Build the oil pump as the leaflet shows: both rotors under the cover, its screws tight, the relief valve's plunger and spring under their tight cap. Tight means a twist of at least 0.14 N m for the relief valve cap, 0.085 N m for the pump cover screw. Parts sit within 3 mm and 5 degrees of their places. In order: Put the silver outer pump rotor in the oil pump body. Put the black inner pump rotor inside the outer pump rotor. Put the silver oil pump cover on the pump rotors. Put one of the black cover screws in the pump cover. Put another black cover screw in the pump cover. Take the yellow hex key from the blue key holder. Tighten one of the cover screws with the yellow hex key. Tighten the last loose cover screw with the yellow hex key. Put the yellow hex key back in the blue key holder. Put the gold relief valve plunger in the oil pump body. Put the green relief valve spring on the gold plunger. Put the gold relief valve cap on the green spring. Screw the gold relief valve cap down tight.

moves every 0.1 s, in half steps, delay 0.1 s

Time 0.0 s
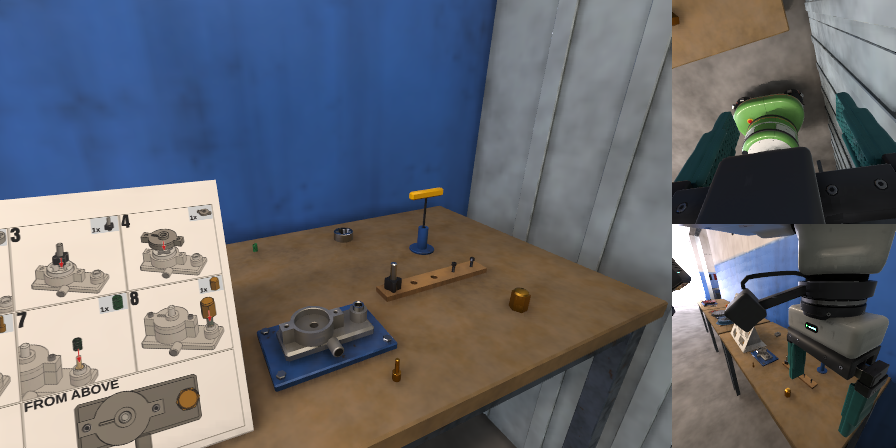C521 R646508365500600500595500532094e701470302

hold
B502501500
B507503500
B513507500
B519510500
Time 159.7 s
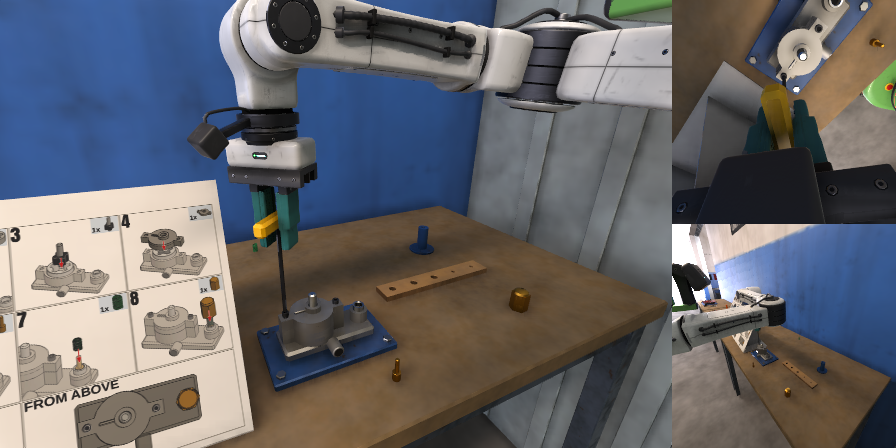C521 R479547344500600499597499476020e563495360

R498498500500390500500
R498498500500388500500e498508500
R498500500500388502500
R498500498500390500500e500506500
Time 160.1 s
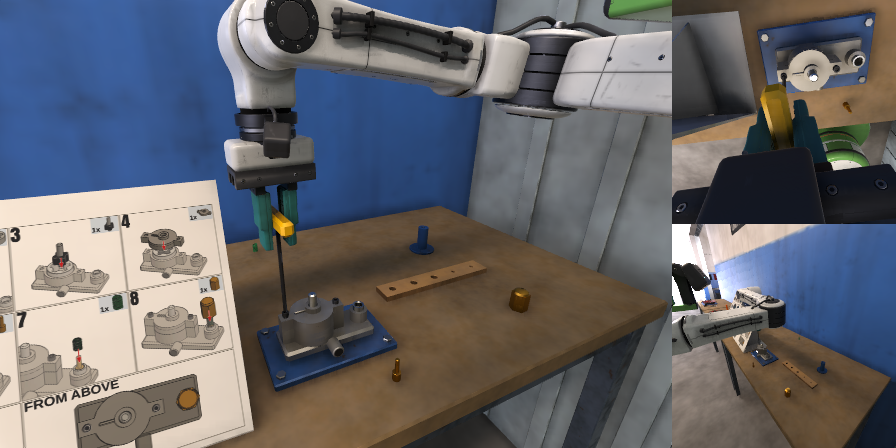C521 R478546345500600500584500555020e562497360

R500500498500390500500
R500498498500388500500e500504500
R500500498500388500500
R498500498500390500500
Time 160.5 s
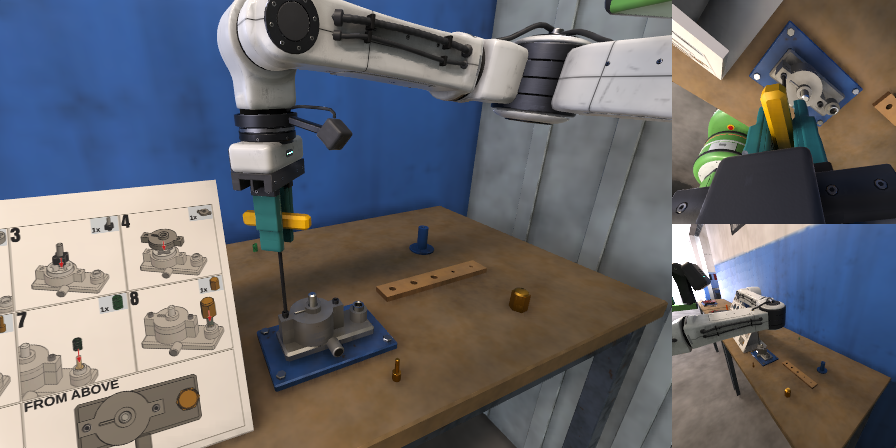C521 R478546344500600500517500599020e562499360

R500500498500390500500
R502500498500390500500e502502500
R502500498500390500500
R500498498500388500500e498502500
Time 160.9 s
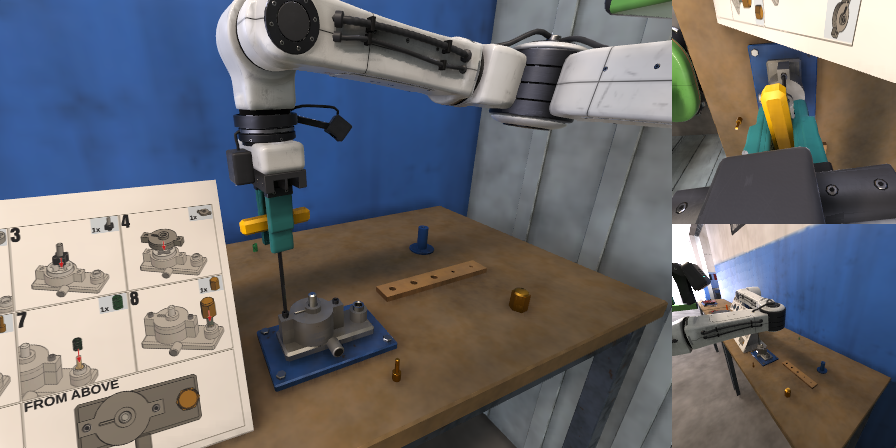C521 R478547344500600500440500580020e562500360

R500500498500388500500
R502498498500390502500e502504502
R502500500498390502500
R502498500500388500500e502502502
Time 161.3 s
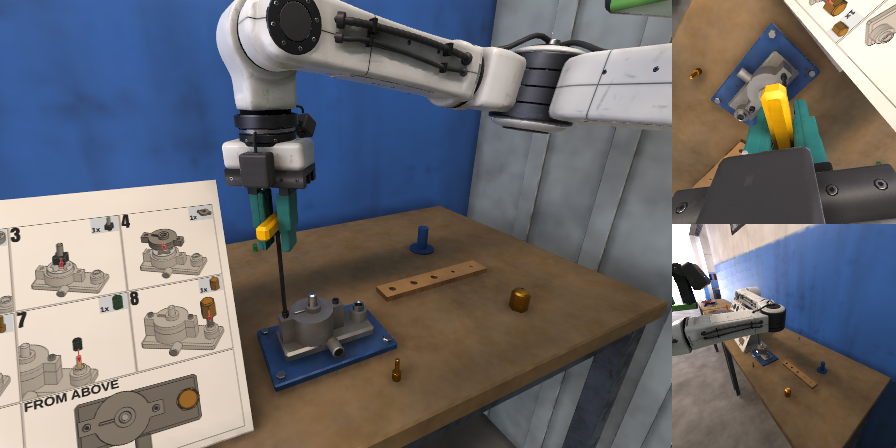C521 R479547343500600500401500511020e562501360

R502500500500388500500
R502500500500390500500
R502500502500390500500
R502500502500392500500
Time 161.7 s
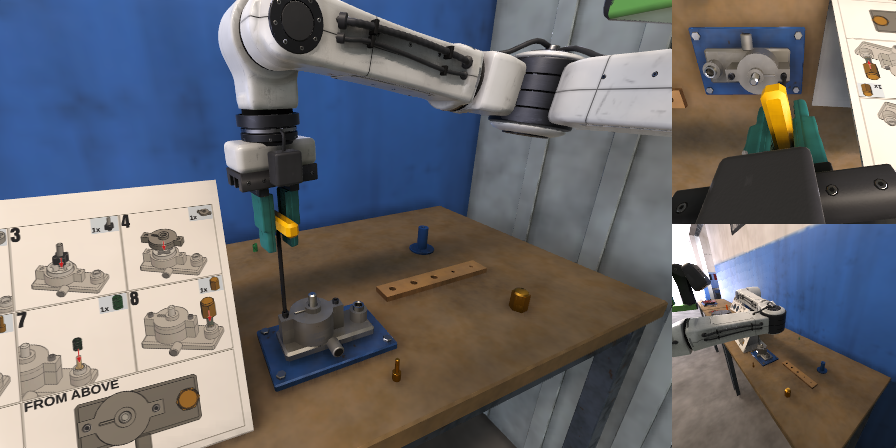C521 R479547344500600500424500435020e562503360

R502500500500412500500
R500498502500436500500
R500498502500466500500
R500500500500488500500
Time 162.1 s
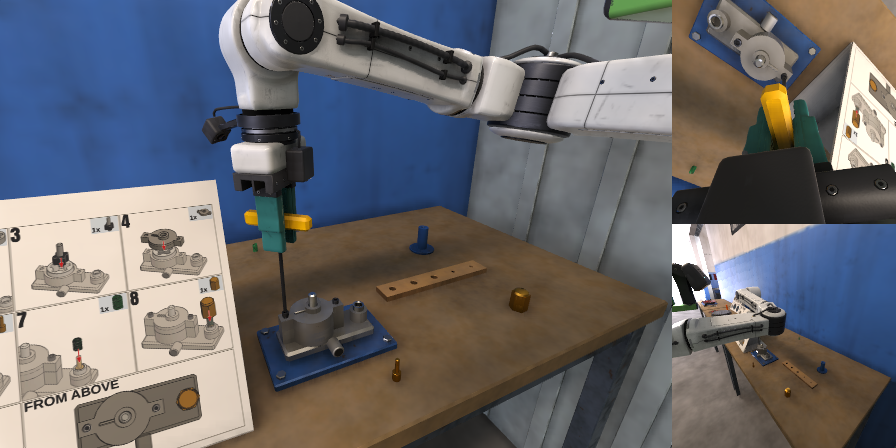C521 R479547344501600500472500404020e562505360

hold
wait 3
R500502500
R500506498
R500506498
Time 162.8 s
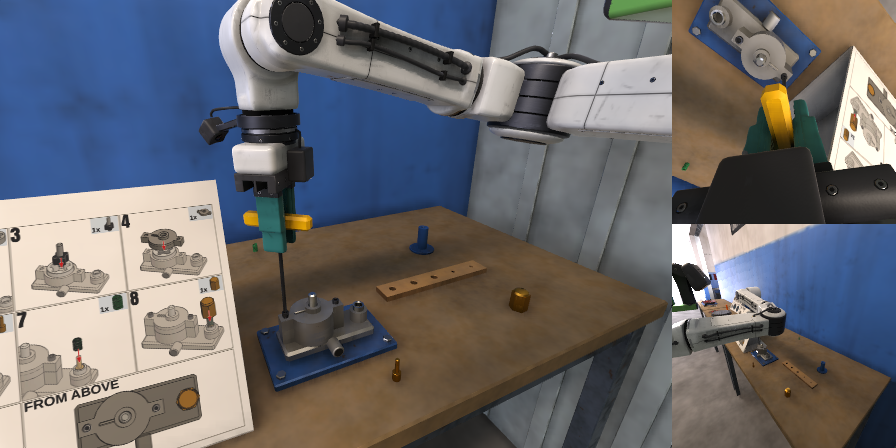C521 R479547344500600500474500403020e562505360

R500506500500502500500
R500504500498518500500
R500502500498538500500
R500502498500562500500
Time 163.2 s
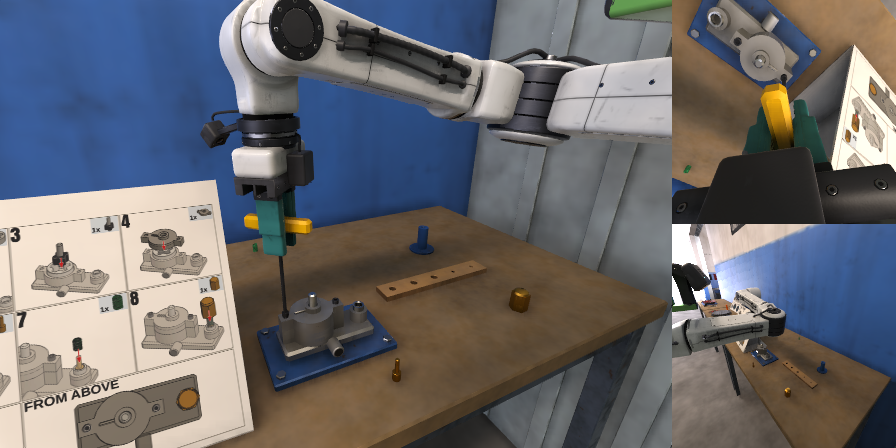C521 R479548344501600500469500405020e562506360

R500502498500580500500
R500502498500590500500
R498502498500592500500
R498502498500592500500
